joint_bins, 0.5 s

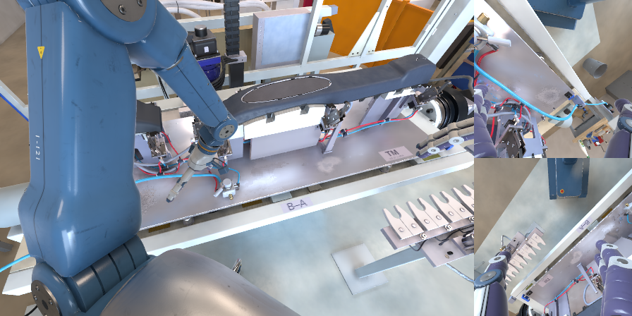R joints 161 0 86 0 -74 -90, 547 -225 455, 0 0 -100, 0 100 0, 126, tips 0 -75 146, 12 74 147, -12 74 147. L joints 147 12 123 -38 -53 28, 357 331 216, -39 30 -87, -92 -8 38, 126, tips 0 97 130, 12 -96 132, -12 -96 132. Torso joints 843. Camera 147 37 748, 54 31 -78, 49 -87 -1

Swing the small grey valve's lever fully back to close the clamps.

128 128 128 128 128 128 255 128 128 128 128 128 128 128 128 128 91 75 129 210 169 61 255 128 128 128 128 128 128 128 128 128 128
